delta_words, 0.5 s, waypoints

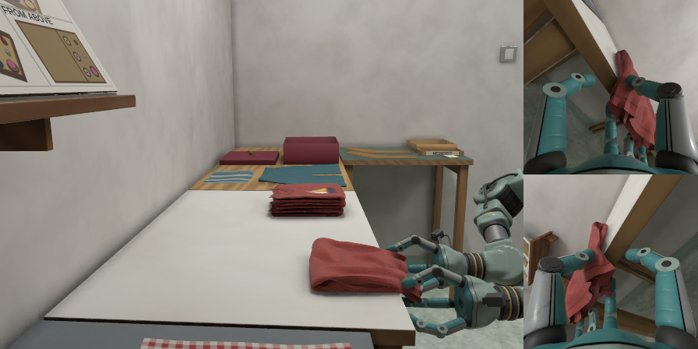R 273 385 904, -100 0 8, 0 100 0, 52, tips 0 -34 146, 29 17 146, -30 17 147. L 258 386 746, -100 0 8, 0 -100 0, 51, tips 0 33 147, 29 -17 147, -29 -17 147. Base. Camera 368, 0 20 98, 100 2 0

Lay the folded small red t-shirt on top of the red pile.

R up 9 near 6 close 52t500522494i477487492m523487492 L right 1 up 9 away 5 close 43t500483496i481511495m518511495 B500500500
